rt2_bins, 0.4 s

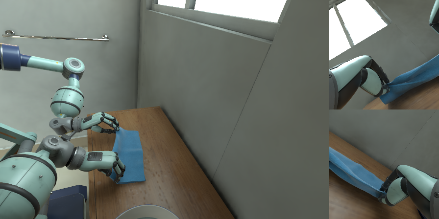R 506 -246 39, 34 -6 -94, 93 -15 34, 4, tips 15 35 125, 21 53 126, 4 54 125, -12 47 122. L 535 -31 55, 83 -13 -55, -54 8 -84, 4, tips 16 -35 125, 22 -54 126, 4 -54 126, -12 -48 122. Camera 473 -627 548, 37 76 -53, 92 -37 11

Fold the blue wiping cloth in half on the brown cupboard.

0 128 128 128 128 128 128 255 128 128 128 128 128 128 128 128 128 128 128 128 136 125 146 125 107 128 253 128 128 128 128 128 128 128 128 128 128 128 128
